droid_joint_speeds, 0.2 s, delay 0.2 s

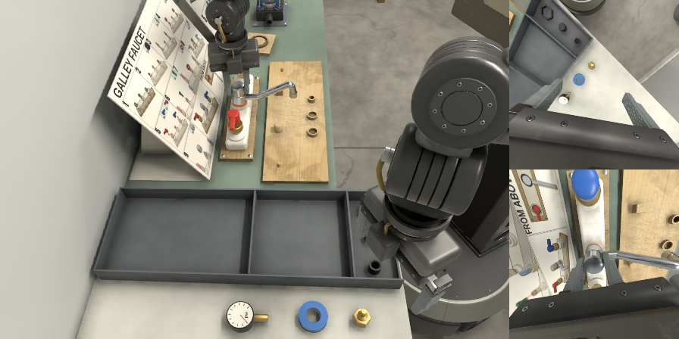R joints 91 37 -99 80 -82 2 63, 586 -333 99, 1 0 -100, -94 35 0, 32. L joints 111 24 -110 78 -84 21 141, 603 250 239, 0 0 -100, 0 100 0, 110. Torso joints 780. Camera 838 406 761, -22 -58 -78, -90 42 -7

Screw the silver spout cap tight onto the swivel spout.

[0.03, 0.00, -0.05, 0.03, 0.03, 0.02, 0.13, 0.76, 0.01, 0.00, 0.00, 0.01, -0.01, 0.00, 0.00, 0.00, -0.004]
